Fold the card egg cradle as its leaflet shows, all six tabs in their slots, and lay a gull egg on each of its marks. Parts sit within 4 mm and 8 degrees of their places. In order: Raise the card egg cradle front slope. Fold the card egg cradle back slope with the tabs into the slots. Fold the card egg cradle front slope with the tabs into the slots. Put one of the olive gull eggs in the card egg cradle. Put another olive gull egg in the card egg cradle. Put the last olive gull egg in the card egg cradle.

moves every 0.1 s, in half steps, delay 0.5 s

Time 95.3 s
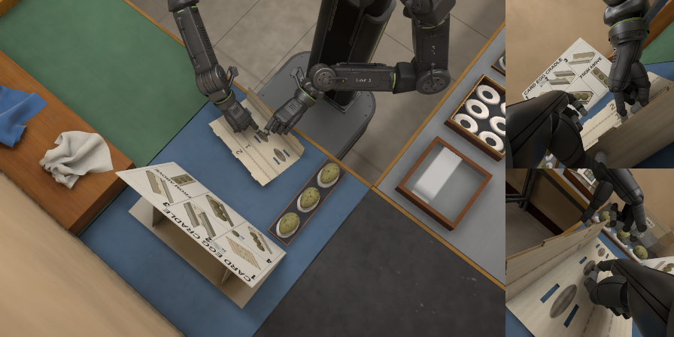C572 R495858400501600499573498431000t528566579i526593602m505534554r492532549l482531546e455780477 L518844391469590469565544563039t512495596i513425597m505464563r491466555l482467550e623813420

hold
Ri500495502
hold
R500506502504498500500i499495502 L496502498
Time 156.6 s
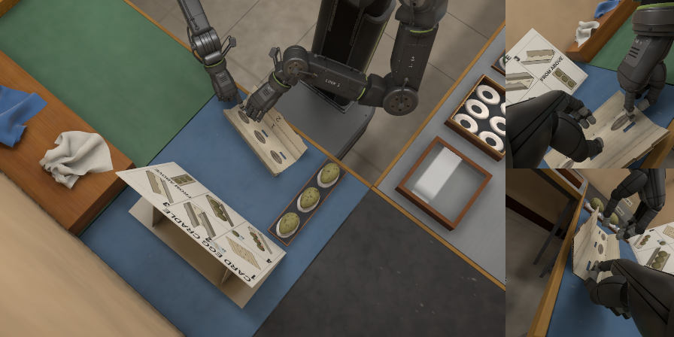C572 R486858424502600498549497413000t528566579i524592602m505534554r492532549l482531546e448776502 L509840407496600499581503559025t513478604i517442605m503440605r490439602l477437592e603816417

L504524504
L496522498
L492520496
L490518494
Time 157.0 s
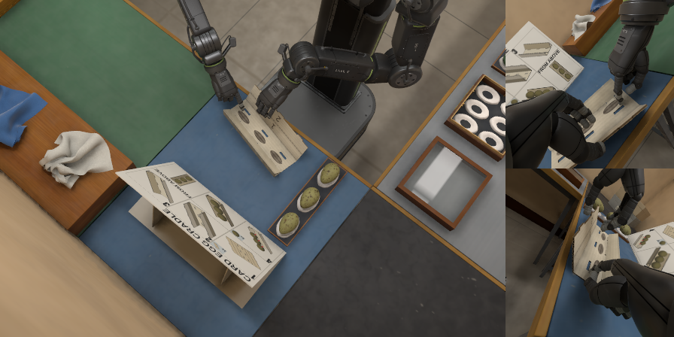C572 R486858424502600498549497413000t528566579i524592602m505534554r492532549l482531546e448776502 L515842410499600500580500560030t512482604i517440606m503439606r490439602l477437592e607818428

L490518494
hold
hold
hold
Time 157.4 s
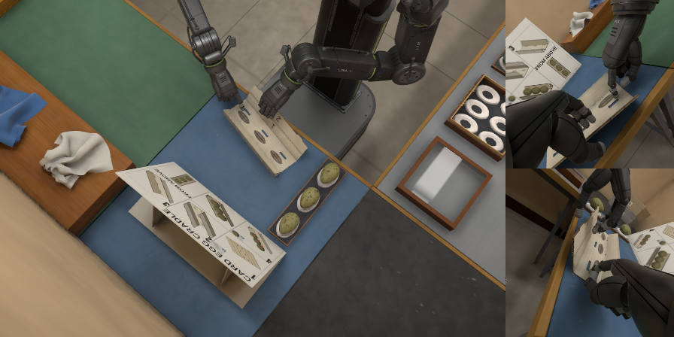C572 R486858424502600498549497413000t528566579i524592602m505534554r492532549l482531546e448776502 L516847411500600500580500560030t512482604i517440606m503439606r490439602l477437592e609818430

hold
L500500500
hold
Lt500498501i500504500m500504500r500503500l500502500
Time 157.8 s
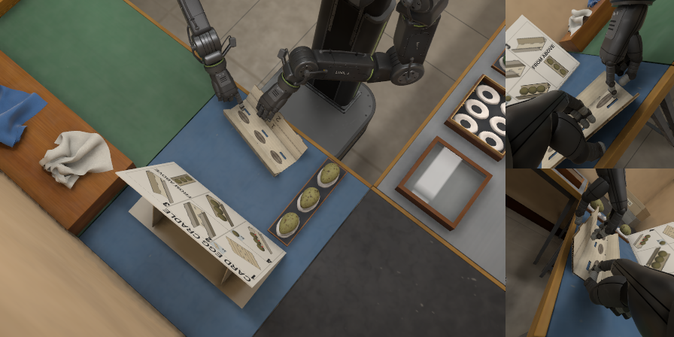C572 R486858424502600498549497413000t528566579i524592602m505534554r492532549l482531546e448776502 L514849410500600500580500560030t512482604i517440606m503439606r490439602l477437592e608818429

Lt500496501i500506500m500506500r500505500l500504500
Lt500495500i500506500m500506500r500505500l500505500
Ri498493503 Lt500494500i500506500m500506500r500505500l500505500
Lt500494500i500506500m500506500r500505500l500505500
Lt500495500i500506500m500506500r500505500l500505500
Ri499494502 Lt500494499i500506499m500506499r500505500l500505500
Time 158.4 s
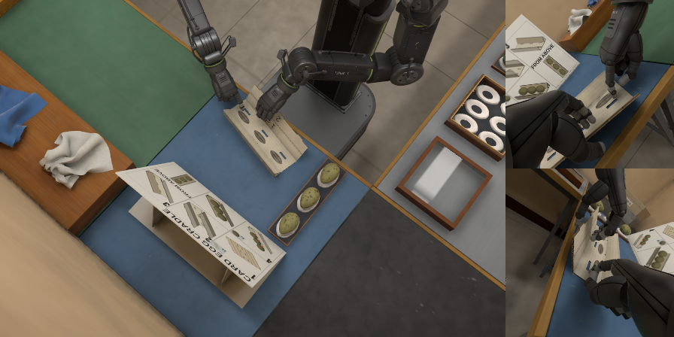C572 R486858424502600498549497413000t528566579i524592602m505534554r492532549l482531546e448776502 L514849410500600500580501560027t512481605i517442606m503441606r490441602l477438592e607818429

Ri499493502 Lt500494499i500507499m500506499r500505500l500505500
Lt500499500i500506500m500506500r500505500l500506500
Ri499494502 Lt502486495i500507497m500504498r500507500l500508500
Lt504472486i499514492m501508495
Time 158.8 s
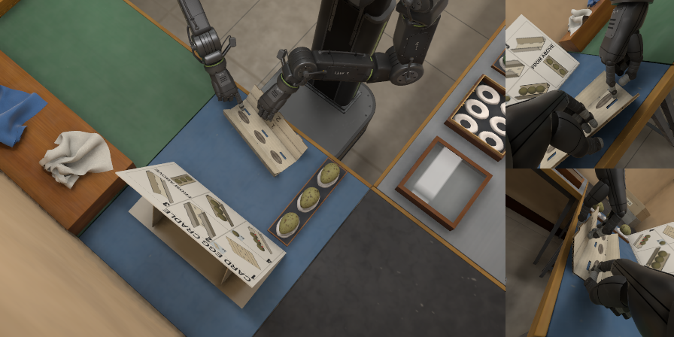C572 R486858424502600498549497413000t528566579i524592602m505534554r492532549l482531546e448776502 L514849410500600500580501560013t512474605i517449606m503449606r490447602l477444592e607818429

Lt506463477i498520488m501511493
Lt504468481m501511493r501508496
Li498520489m500512493r501509496l500501500
Ri498494502 Lt504470482r501508496
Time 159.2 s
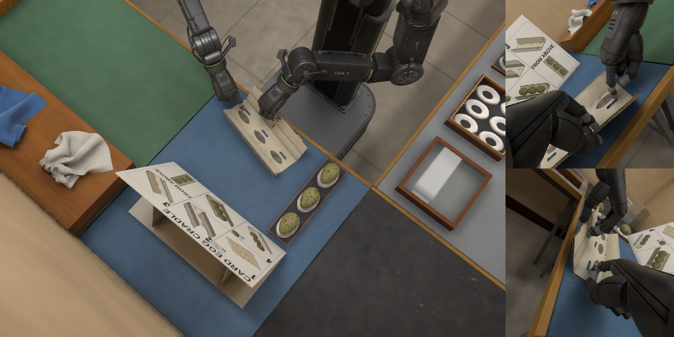C572 R486858424502600498549497413000t528566579i524592602m505534554r492532549l482531546e448776502 L514849410499600499580501560005t513471605i518454606m503453606r490454603l476452592e607818429

hold
hold
hold
Ri497492502
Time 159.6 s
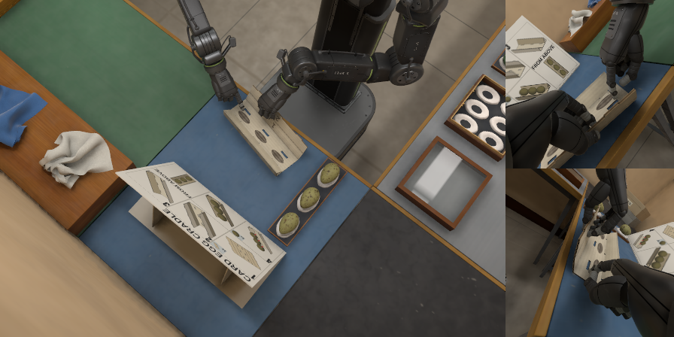C572 R486858424502600498549497413000t528566579i525593602m505534554r492532549l482531546e448776502 L514849410499600499580501560000t513466603i518455605m504454605r489456603l477456592e607818429

hold
Ri497491502
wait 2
Ri497492503
Lt503470482i498520489
hold
Ri497491503
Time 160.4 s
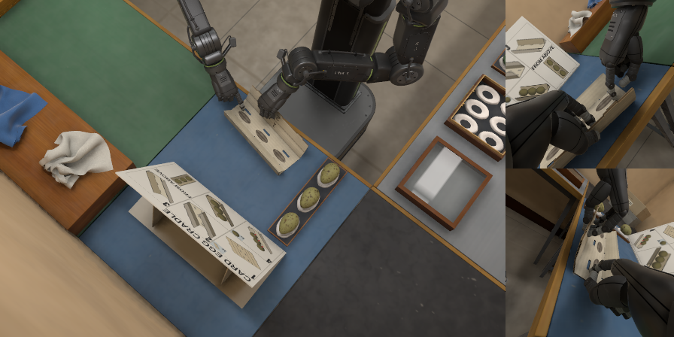C572 R486858424502600498549497413000t528566579i525593601m505534554r492532549l482531546e448776502 L514849410499600499580501560000t513466603i518455605m501455604r489457602l476457592e607818429

Ri497490503 Le498500492
Le503492446
Ri497490504 Le501482396
Ri497490504 Le495466358
Ri497489504 L504502498t502470483i498521489m503512494r502507496e485454343
L504502498e473442343
Le463432350
Lt502470482m501510494r500506497e452422362
Le444416375
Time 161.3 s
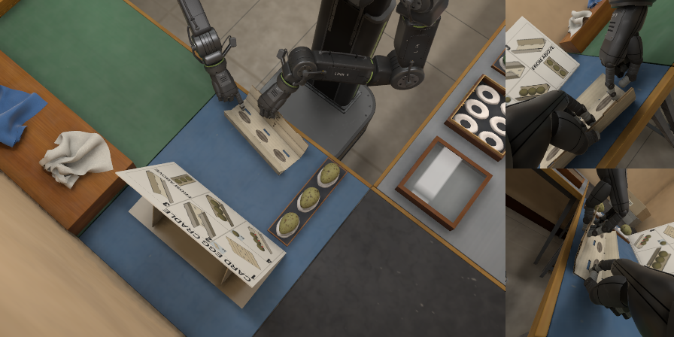C572 R486858424502600498549497413000t528566579i524593602m505534554r492532549l482531546e448776502 L514849410499600499580502560000t513466603i518455605m501455604r489457602l476457592e608816418

Le435410387
Lm504512493e427404398
Le418398410
Le409394424
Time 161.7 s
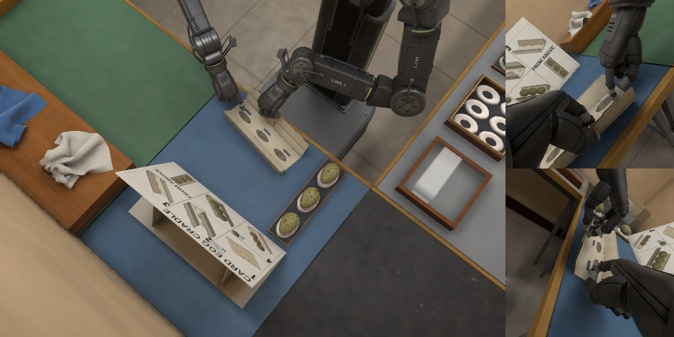C572 R486858423502600498549497413000t528566579i524592602m505534554r492532549l482531546e448776502 L513849410499600499580502560000t513466603i517455605m503455604r490457602l476457592e603807395

Le401388437
Ri497490502 Le394384451
L504502496502498496500e391386467
L504504494504498492500e417410480
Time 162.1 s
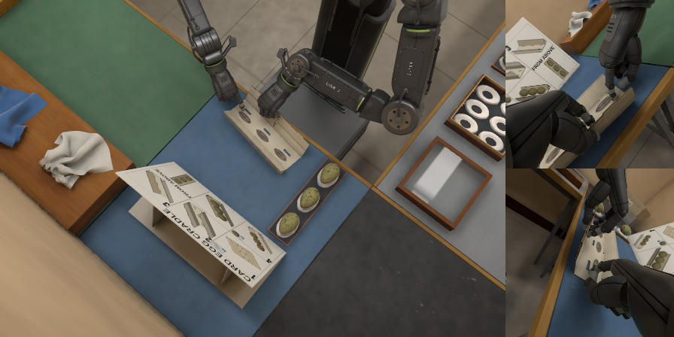C572 R486858424502600498549497413000t528566579i524592602m505534554r492532549l482531546e448776502 L513849410498600499580502560000t513466603i517455605m501455604r489458602l476457592e596797382

L502504494509496486500t501471483i499521488
Ri497489503 L502504494511496482500
L502506494513496483500
L502506494513496483500
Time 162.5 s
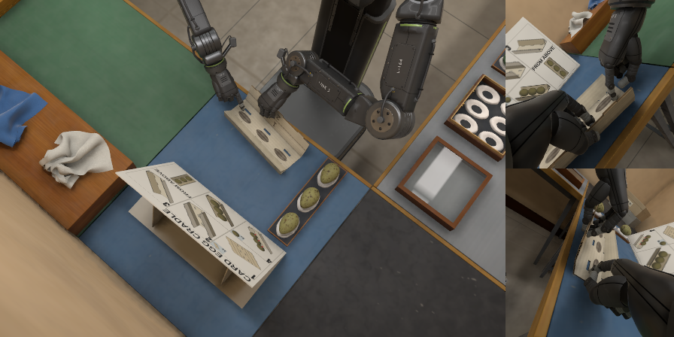C572 R486858424502600498549497413000t528566579i524593602m505534554r492532549l482531546e448776502 L514849410498600499580502560000t513466603i517455605m501455604r489458602l476457592e578777370

Ri497488504 L500508496513496483500
L500508496513496483500
L500510498515496483500
Ri498488504 L500510500515496483500e488490501
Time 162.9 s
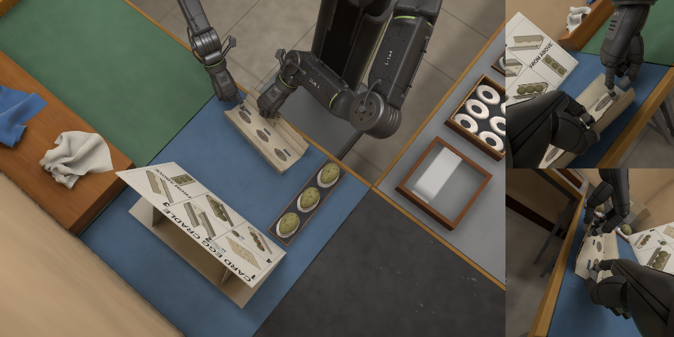C572 R486858424502600498549497413000t528566579i524594601m505534554r492532549l482531546e448776502 L513849410504600503579496561000t512466603i517456605m501455604r489458602l476457592e571769369

Ri498487504 L500510500515498483500
L500512500515498483500
L500512500515500483500t501469482i499519489
L502512502515500483500
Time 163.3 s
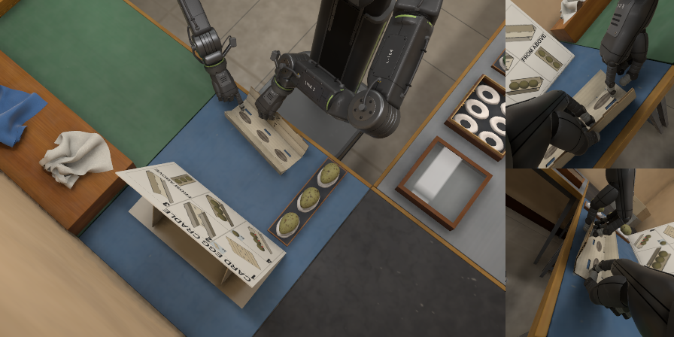C572 R486858424502600498549497413000t528566579i523593601m505534554r492532549l482531546e448776502 L513849409511599508578487562000t512467603i517456604m501456604r489458602l476457592e570767368

L502512502515500483500
L502512500515500483500
L502512500515500483500
Ri499487504 L502514500515500483500
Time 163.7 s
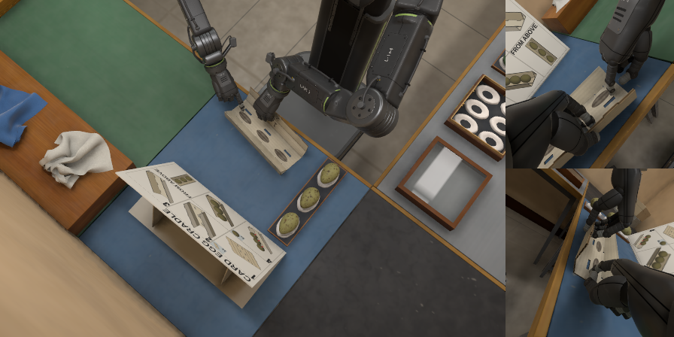C572 R486858424502600498549497413000t528566579i524593602m505534554r492532549l482531546e448776502 L513849409520597515575475561000t512467603i517457604m501456604r489458601l476457592e568765368

L502514500515500483500
L504514500517500481500
L504514500517500481500
L502514500517500479500
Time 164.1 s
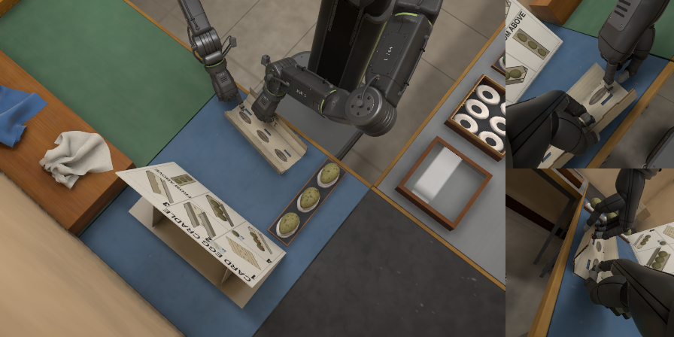C572 R486858424502600498549497413000t528566579i524593602m505534554r492532549l482531546e448776502 L513850409528594522572465559000t512467603i517457604m501456604r489458601l476457592e567764368

L502514500517500481500e484504509
L502514498517500481500
L502514498517500483500
L500514498515500483500
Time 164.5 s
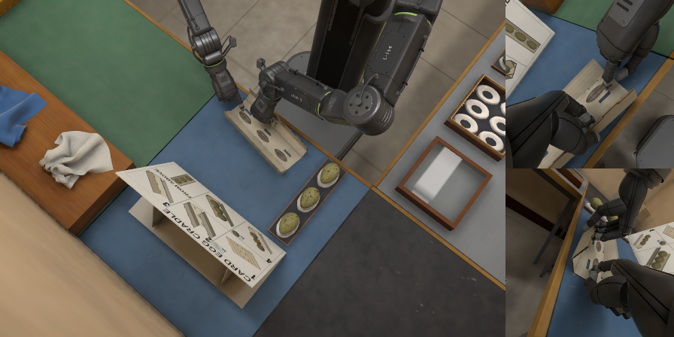C572 R486858423502600498549497413000t528566579i524593602m505534554r492532549l482531546e448776502 L513850409535590528569456557000t512468603i517457604m501456604r489458601l476457592e566763369

L500516500515500483500i499517491
L500514500515500483500
L502514500515500483500
Ri499487503 Lt501467481i499516491m503509495
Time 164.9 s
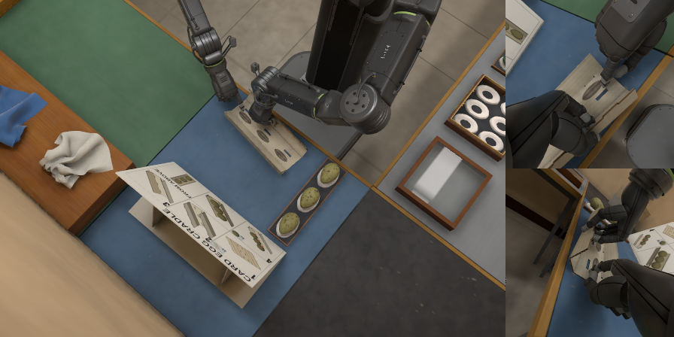C572 R486858423502600498549497413000t528566579i524593602m505534554r492532549l482531546e448776502 L513851409544582536563443552000t512468603i517458604m501457603r489459601l476457592e564763370

hold
L502508500504502496500
Ri498487503
hold
